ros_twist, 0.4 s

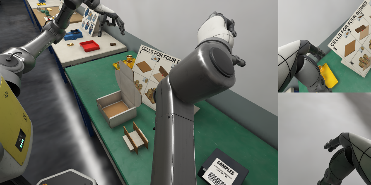R 742 -190 464, 93 11 -35, 11 83 54, 104, tips 9 -10 133, 26 112 135, 6 113 135, -11 43 72. L 563 369 340, 0 0 -100, -100 0 0, 104, tips 9 10 133, 26 -112 135, 7 -113 135, -11 -43 71. Base. Camera 371 -467 624, 30 71 -63, 92 -39 0

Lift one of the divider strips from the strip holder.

right_twist: {linear: {x: -0.044, y: -0.035, z: -0.150}, angular: {x: 1.17, y: 1.73, z: -0.42}}
right_gripper: {position: 0.104}
right_thumb: {thumb_x: 0.000, thumb_y: 0.000, thumb_z: 0.000}
right_index: {index_x: 0.000, index_y: 0.000, index_z: 0.000}
right_middle: {middle_x: 0.000, middle_y: 0.000, middle_z: 0.000}
right_ring: {ring_x: 0.000, ring_y: 0.000, ring_z: 0.000}
left_twist: {linear: {x: 0.001, y: 0.000, z: -0.001}, angular: {x: 0.00, y: 0.00, z: 0.00}}
left_gripper: {position: 0.104}
left_thumb: {thumb_x: 0.000, thumb_y: 0.000, thumb_z: 0.000}
left_index: {index_x: 0.000, index_y: 0.000, index_z: 0.000}
left_middle: {middle_x: 0.000, middle_y: 0.000, middle_z: 0.000}
left_ring: {ring_x: 0.000, ring_y: 0.000, ring_z: 0.000}
cmd_vel: {linear: {x: 0.000, y: 0.000}, angular: {z: 0.000}}
